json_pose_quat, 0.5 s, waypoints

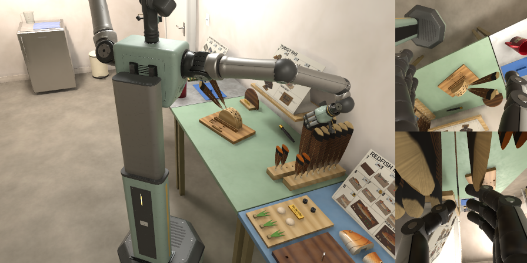R 256 -744 321, 49 46 -74, -66 75 2, 15, tips 0 -17 145, 23 15 147, 0 15 146, -23 15 146. L 479 199 563, 0 0 -100, 99 16 0, 126, tips 0 76 145, 23 -74 147, 0 -74 147, -23 -74 147. Base. Camera -1193 -636 1120, 80 26 -54, 32 -95 1
{"right": {"position": [0.256, -0.744, 0.321], "rotation": [0.333, -0.326, 0.874, 0.137], "gripper": 0.015, "thumb": [0.000, -0.017, 0.145], "index": [0.023, 0.015, 0.147], "middle": [0.000, 0.015, 0.146], "ring": [-0.023, 0.015, 0.146]}, "left": {"position": [0.479, 0.199, 0.563], "rotation": [0.001, -0.649, -0.761, 0.003], "gripper": 0.126, "thumb": [0.000, 0.076, 0.145], "index": [0.023, -0.074, 0.147], "middle": [0.000, -0.074, 0.147], "ring": [-0.023, -0.074, 0.147]}, "base": [0.000, 0.000, 0.000]}

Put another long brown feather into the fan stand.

{"right": {"position": [0.256, -0.744, 0.314], "rotation": [0.333, -0.326, 0.874, 0.136], "gripper": 0.013, "thumb": [0.000, -0.016, 0.145], "index": [0.023, 0.013, 0.147], "middle": [0.000, 0.014, 0.146], "ring": [-0.023, 0.014, 0.146]}, "left": {"rotation": [0.000, -0.649, -0.761, 0.003]}}
